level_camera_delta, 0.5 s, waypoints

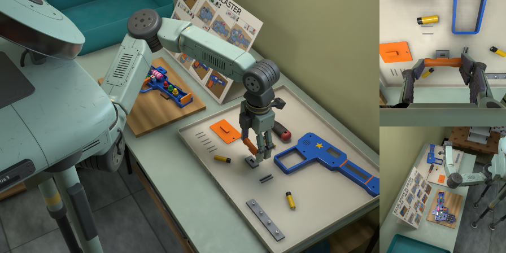R 156 925 842, 0 100 0, 50 0 -87, 77. Base. Camera 1004, -2 71 71, 100 3 0

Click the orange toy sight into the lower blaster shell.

R492483511500499500489
